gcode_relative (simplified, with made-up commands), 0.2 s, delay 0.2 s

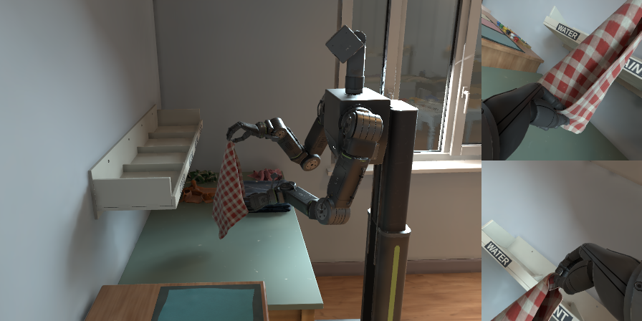R 494 -88 434, 77 28 -57, 54 19 82, 0, tips 14 36 102, 17 49 104, 3 48 104, -10 45 102, -23 46 92. L 465 -101 178, 82 -51 -26, -53 -85 0, 0, tips 11 -35 105, 18 -42 106, 2 -42 106, -10 -38 102, -23 -40 91. Base. Camera 453 1501 867, 0 -95 -31, -100 0 -2

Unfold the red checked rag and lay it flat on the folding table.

T1 G91 G1 X1.0 Y-1.4 Z-0.6 A-0.1 B0.5 C-0.7 S0.0
T2 G91 G1 X-6.1 Y7.3 Z1.5 A2.5 B-0.2 C-1.1 S0.0
